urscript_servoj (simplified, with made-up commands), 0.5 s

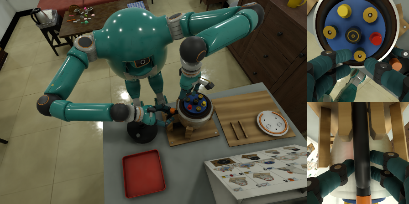R joints 102 56 -70 108 108 -34 -116, 482 90 140, 1 84 -54, -100 1 -1, 13, tips 0 -10 145, 12 21 147, -12 18 147. L joints 135 71 -80 106 -64 100 13, 457 173 246, -3 4 -100, 60 -80 -6, 16, tips 0 17 145, 12 -16 146, -12 -17 147. Torso joints 376. Base. Camera 798 20 784, -54 1 -84, 19 97 -11
right: servoj([1.7773, 0.9706, -1.2250, 1.8893, 1.8780, -0.5924, -2.0183])
right: rq_move(229)
right: set_thumb([0.000, -0.010, 0.145])
right: set_index([0.012, 0.021, 0.147])
right: set_middle([-0.012, 0.018, 0.147])
left: servoj([2.3636, 1.2413, -1.4041, 1.8437, -1.1131, 1.7412, 0.2235])
left: rq_move(222)
left: set_thumb([0.000, 0.017, 0.145])
left: set_index([0.012, -0.016, 0.146])
left: set_middle([-0.012, -0.017, 0.147])
set_torso([0.376])
set_base([0.000, 0.000, 0.0000])

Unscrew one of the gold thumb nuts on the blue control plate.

right: servoj([1.7762, 0.9736, -1.2241, 1.8927, 1.8786, -0.5917, -2.0186])
right: rq_move(255)
right: set_thumb([0.000, 0.027, 0.118])
right: set_index([0.012, -0.011, 0.132])
right: set_middle([-0.012, -0.014, 0.130])
left: servoj([2.3652, 1.2395, -1.4038, 1.8451, -1.1125, 1.7414, 0.2269])
left: set_middle([-0.012, -0.017, 0.146])
